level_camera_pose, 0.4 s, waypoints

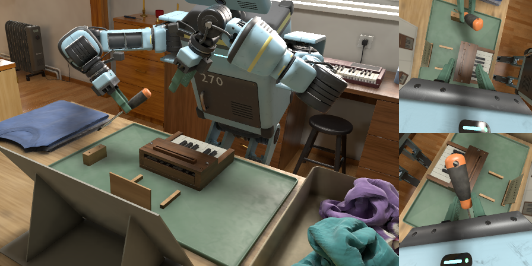R -197 446 1053, 64 76 -12, 5 -19 -98, 26. L -37 339 980, -40 89 24, 52 0 86, 49. Base. Camera 649, 2 44 90, 100 -5 0
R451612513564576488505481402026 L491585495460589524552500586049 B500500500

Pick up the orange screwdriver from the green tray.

R470604511576553462458494409000 L486577504460588525553499585049
